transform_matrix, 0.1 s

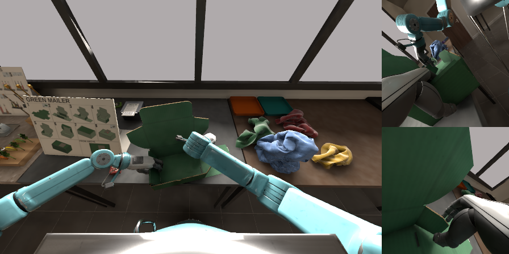R 451 -71 913, 8 2 -100, 74 -67 4, 40, tips 15 19 124, 21 74 125, 4 74 125. L 354 168 875, 6 -23 -97, -24 94 -24, 29, tips 15 -25 125, 21 -69 125, 5 -69 126. Base. Head 0 49. Camera 118 1 1452, 66 0 -75, 0 -100 0
right matrix: 0.667 0.741 0.078 0.451 0.742 -0.670 0.021 -0.071 0.068 0.044 -0.997 0.913; gripper: 0.040; thumb: 0.015 0.019 0.124; index: 0.021 0.074 0.125; middle: 0.004 0.074 0.125
left matrix: -0.967 -0.245 0.064 0.354 -0.253 0.940 -0.231 0.168 -0.004 -0.239 -0.971 0.875; gripper: 0.029; thumb: 0.015 -0.025 0.125; index: 0.021 -0.069 0.125; middle: 0.005 -0.069 0.126
base: 0.000 0.000 0.000
head: 0.002 0.850

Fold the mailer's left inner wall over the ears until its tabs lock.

right matrix: 0.570 0.821 0.032 0.450 0.821 -0.571 0.010 -0.076 0.027 0.021 -0.999 0.925
left matrix: -0.967 -0.247 0.054 0.354 -0.253 0.947 -0.197 0.167 -0.003 -0.204 -0.979 0.882; thumb: 0.015 -0.025 0.124; middle: 0.005 -0.068 0.125
head: 0.004 0.849
